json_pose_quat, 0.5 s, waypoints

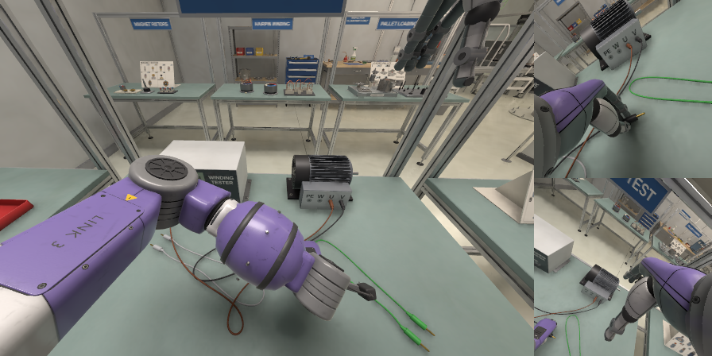R 442 -198 487, 0 0 -100, 100 0 0, 96, tips 15 -12 123, 21 106 124, 4 106 125, -13 107 122. L 374 -96 28, 0 -5 -100, -100 -2 0, 6, tips 14 -35 124, 23 -57 126, 6 -56 125, -10 -43 56. Base. Camera 153 4 521, 78 4 -63, 5 -100 0
{"right": {"position": [0.442, -0.198, 0.487], "rotation": [0.001, 0.707, 0.707, 0.001], "gripper": 0.096, "thumb": [0.015, -0.012, 0.123], "index": [0.021, 0.106, 0.124], "middle": [0.004, 0.106, 0.125], "ring": [-0.013, 0.107, 0.122]}, "left": {"position": [0.374, -0.096, 0.028], "rotation": [0.019, 0.713, -0.700, 0.019], "gripper": 0.006, "thumb": [0.014, -0.035, 0.124], "index": [0.023, -0.057, 0.126], "middle": [0.006, -0.056, 0.125], "ring": [-0.010, -0.043, 0.056]}, "base": [0.000, 0.000, 0.000]}

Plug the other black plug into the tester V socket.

{"left": {"position": [0.391, -0.048, 0.105], "rotation": [0.015, 0.806, -0.592, 0.021], "gripper": 0.000, "thumb": [0.016, -0.049, 0.120], "index": [0.023, -0.050, 0.124], "middle": [0.006, -0.051, 0.123]}}
